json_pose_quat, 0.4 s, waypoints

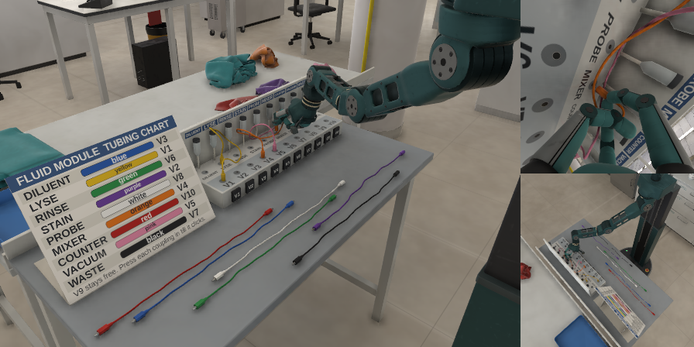R 712 -217 976, 79 9 -60, 61 -4 80, 14, tips 0 30 107, 7 4 148, -7 4 148. Base. Camera -168 782 1625, 59 -60 -54, -72 -69 0
{"arm": {"position": [0.712, -0.217, 0.976], "rotation": [0.280, 0.630, 0.635, 0.348], "gripper": 0.014, "thumb": [0.000, 0.030, 0.107], "index": [0.007, 0.004, 0.148], "middle": [-0.007, 0.004, 0.148]}, "base": [0.000, 0.000, 0.000]}

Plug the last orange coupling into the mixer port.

{"arm": {"position": [0.700, -0.211, 0.984], "gripper": 0.017, "thumb": [0.000, 0.030, 0.106], "index": [-0.009, -0.005, 0.136], "middle": [0.010, -0.005, 0.137]}}
